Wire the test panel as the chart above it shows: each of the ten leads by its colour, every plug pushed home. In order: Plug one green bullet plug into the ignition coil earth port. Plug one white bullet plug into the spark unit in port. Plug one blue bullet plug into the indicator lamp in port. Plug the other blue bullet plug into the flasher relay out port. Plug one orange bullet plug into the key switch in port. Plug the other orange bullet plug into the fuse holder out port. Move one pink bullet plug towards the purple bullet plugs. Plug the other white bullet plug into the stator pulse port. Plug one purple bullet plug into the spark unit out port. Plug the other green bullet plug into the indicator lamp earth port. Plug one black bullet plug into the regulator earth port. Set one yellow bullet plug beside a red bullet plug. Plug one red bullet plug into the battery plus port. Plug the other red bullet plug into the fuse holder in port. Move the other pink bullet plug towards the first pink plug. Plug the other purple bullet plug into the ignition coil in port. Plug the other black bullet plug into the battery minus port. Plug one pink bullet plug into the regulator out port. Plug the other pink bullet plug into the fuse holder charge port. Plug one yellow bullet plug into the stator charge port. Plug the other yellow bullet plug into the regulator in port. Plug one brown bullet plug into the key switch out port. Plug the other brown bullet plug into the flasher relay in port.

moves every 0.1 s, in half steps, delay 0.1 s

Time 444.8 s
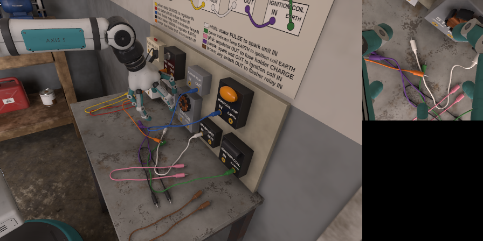C536 R485601413535591520524512404120t500432647i564479647m540555647r460555647l436479647e370550359

R496508499498484499500t500502500i499501500m499498500r501499500l502500500
R497514501496476501500t500504500i496501500m497496500r503497500l504501500
R497518503493470502500t500505500i496502500m497496500l505501500
R497520501493466502500i495502500m497496500r503496500l505502500
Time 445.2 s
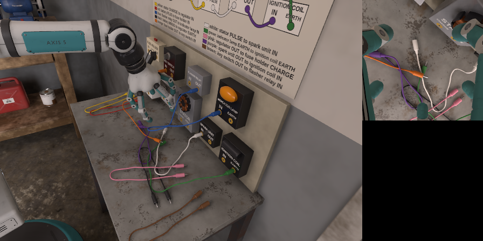C536 R484603413533592522534510407117t500434647i563479647m539553647r461554647l437480647e371551359

R497518501494466500500t500504500i494502500m497496500r503495500l505502500
R497520501494466500500t500506500m497496500r504493500l505502500
R496520501493468502500t500508500i495502500m496495500r503496500l506502500
R496520501493468502500t500508500i495501500m495493500r504495500
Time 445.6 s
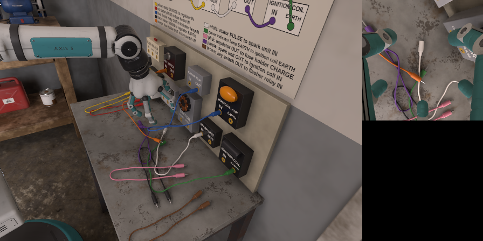C536 R484608414526593525557506418105t500440647i557482647m535549647r465549647l443482647e374552360

R497518503494466500500t500509500i494502500m497495500r504495500l506502500
R495516502496466501500t500505500i492502500m496494500r505493500l507502500
R491510501496466499500t500505500i491503500m497495500r506492500l509503500
R489506500497466497500t500505500i490503500m495494500r506491500l511503500
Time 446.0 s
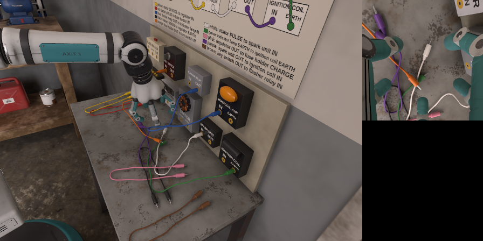C536 R483613415519595526576503435088t500450647i550484647m531542647r469543647l450484647e377553361

R489506500497466497500t500507500i490503500m494492500r503496500l510503500
R490508498497466497500t500508500i490503500m493491500r503495500l510503500
R490508498497468497500t500506500i495502500m494491500r504495500l505502500
R490508498497468497500t500506500i495502500m497496500r506492500l505502500
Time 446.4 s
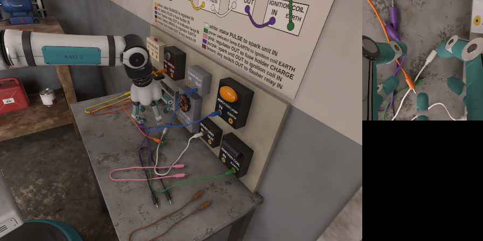C536 R481614415514595528590499457070t500457647i539487647m525534647r474535647l462487647e377553361

R490508498497466497500t500506500i495502500m497496500r504495500l505502500
R490508498497466497500t500506500r503495500
R490508498497466497500t500503499i496501499m497496499r503496499l504501499
R490508498497466497500t500506498i491503497m494492497r506492497l509503497
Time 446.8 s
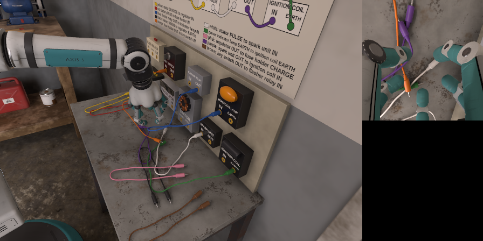C536 R479617415509595528598496482054t500465647i533489647m520528647r479528647l467490647e378553361

R490508498497466497500t500501500i499500500m499500500r501500500l501500500
R490506498497466497500m501502501r499502501l498499501
R487506500497466497500
R487506502499466497500
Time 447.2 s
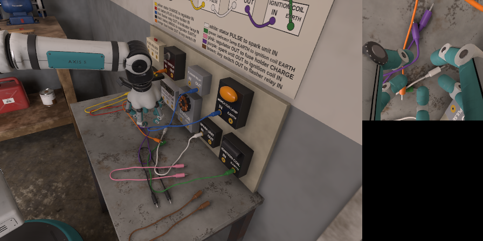C536 R476619415504596528599493508047t500468646i529490646m518525646r482525646l471490646e379554361

R488508504500466500500
R488508504500466500500
R487508506500466500500
R487508506500466500500
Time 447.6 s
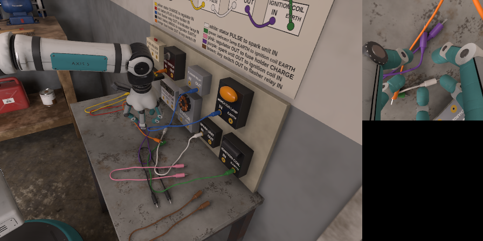C536 R474621416498596527594492534050t500467647i531490646m519527647r481527647l469490646e380554362

R487510506500468500500
R483510511500472500500
R479510518500476500500
R477510522500484500500
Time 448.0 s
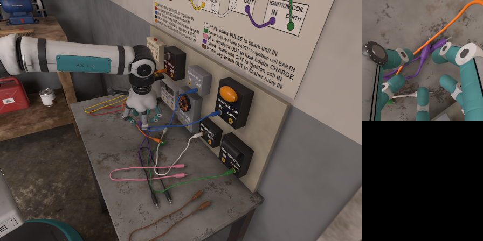C536 R471623418492596526583492555050t500467647i531490647m519527647r481527647l469490647e382555363

R478510520500492500500
R484508515500496500500
R490504511
R496500505500498500500
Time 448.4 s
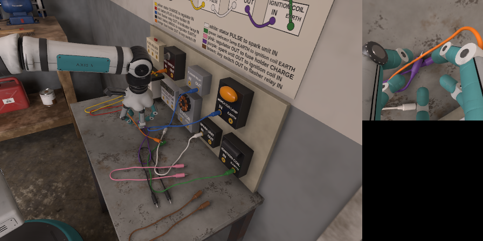C536 R466625423490596525578492562050t500467647i531490647m519527647r481527647l469490647e381555364

R497498501
hold
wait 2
R501500498t500503500i497501500m498497500r502497500l503501500
R501504498500498500500t500502499i497501499m498497499r502497499l503501499
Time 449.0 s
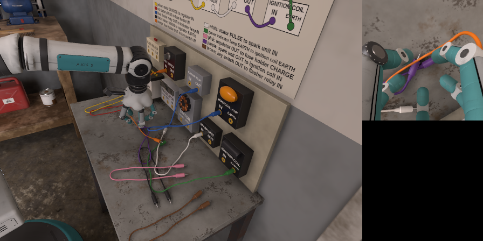C536 R466626424490596525577492563050t500467647i531490647m519527647r481527647l469490647e381555365

R498506499500496500500t500506498i492503497m495493497r505492497l508503497
R498508499499496502500t500502500i498501500m499498500r501498500l502501500
R498508499499496502500t500503501i498501501m499498501r502497501l502501501
R500510500500496500500t500502501i499500501m499499501l501500501
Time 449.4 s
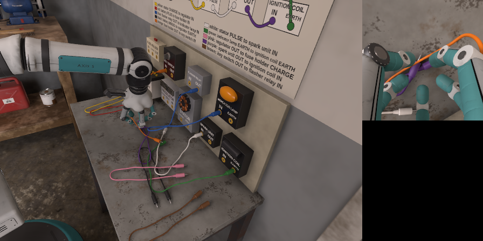C536 R466627424488596524576493565038t500472645i525492645m516522645r484521645l474492645e381555365

R499508502500496500500t500501500i499500500m500499500r501499500l501500500
R499508502497496501500t500504498i494502498m496495498r504495497l506502498
R498510499t500502500i499501500m499499500r500499500l502501500
R499510497t500502500i498501499m499498499r502497499l502501499
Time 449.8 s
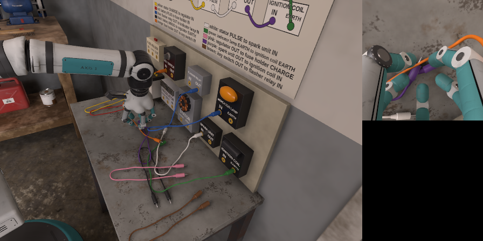C536 R466630424487596523574494567035t500474646i524492646m515521646r486520646l475492646e383556366

R499508496500498500500t500504499i495502498m497495498r504495498l505502498
R501508498t500499500i501500500m501501500r500501500l499500500
R501506498497498501500t500498501i502499502m501502502r498503502l498499502
R498502499m502503502r497504502
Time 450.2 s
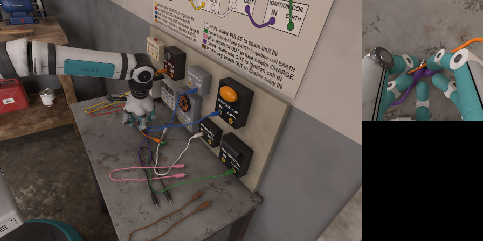C536 R466632424487597522573494568027t500477645i520494644m513517644r488516645l479494644e383556366

R498500499500500500500
hold
hold
hold
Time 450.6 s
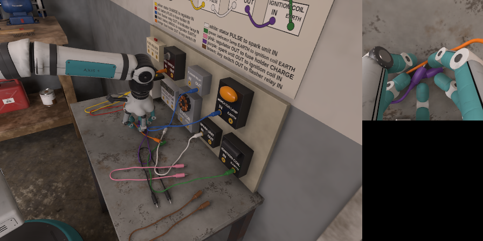C536 R466633424486597522573495568034t500475647i524492647m514520646r486520647l476492647e384557367

hold
hold
hold
hold
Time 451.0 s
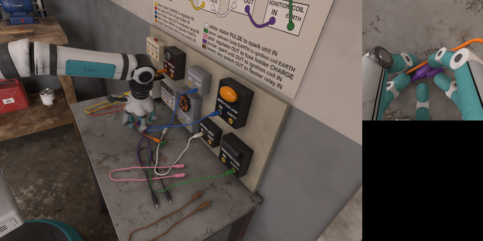C536 R466633424486597522573495568034t500475647i524492647m514520646r486520647l476492647e384557367

hold
Rt500501500i499500500r501499500l501500500
Rt500505500i495502500m498497500r503496500l505502500
R499500497t500508500i492503500m496494500r505493500l508503500
Rt500510500i495502500m494491500r503496500
Rt500505500i494502500m497496500r503495500l506502500
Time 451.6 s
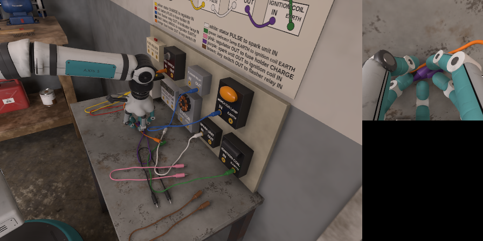C536 R466633424486597521573495568023t500481647i519494647m512516647r489516647l481494647e384557367

Rt500504500i495501500m497496500r503496500l505501500
Rt500503499i494502498m497497498r503495498l505502498
Rt500501500i498501500m499499500r501499500l502501500
Ri499500500m499499500r501499500l501500500
